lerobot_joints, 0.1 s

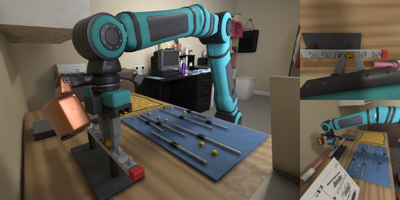R joints 6 26 75 0 79 -6, 905 -87 114, -1 0 -100, 1 100 0, 26. Base. Camera 1112 200 303, -75 -60 -27, -62 79 -3
{"j1.pos": 5.9, "j2.pos": 25.8, "j3.pos": 75.5, "j4.pos": 0.0, "j5.pos": 78.7, "j6.pos": -5.6, "grip.pos": 23, "forward.pos": 0.0, "left.pos": 0.0, "turn_left.pos": 0.0}

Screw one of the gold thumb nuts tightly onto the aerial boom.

{"j1.pos": 5.9, "j2.pos": 25.8, "j3.pos": 75.8, "j4.pos": -0.1, "j5.pos": 78.1, "j6.pos": 21.5, "grip.pos": 0, "forward.pos": 0.0, "left.pos": 0.0, "turn_left.pos": 0.0}
